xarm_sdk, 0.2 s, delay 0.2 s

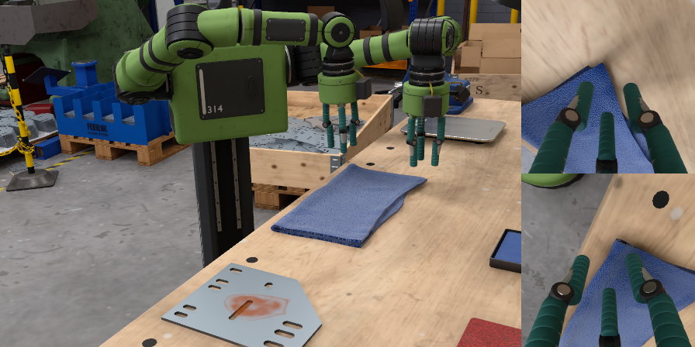R 375 180 949, 0 5 -100, -25 97 5, 39. L 495 300 939, 0 0 -100, 72 70 0, 32. Camera 1522 -245 1342, -92 20 -35, 23 97 -5
right.set_servo_cartesian([375.4, 180.3, 948.7, 177.3, 0.8, -165.8])
right.set_gripper_position(321)
left.set_servo_cartesian([494.9, 299.5, 939.2, -179.9, -0.1, 134.3])
left.set_gripper_position(270)

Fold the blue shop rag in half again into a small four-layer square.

right.set_servo_cartesian([376.0, 180.3, 948.4, 177.3, 0.8, -165.8])
left.set_servo_cartesian([504.4, 297.6, 903.1, -179.9, -0.1, 135.3])
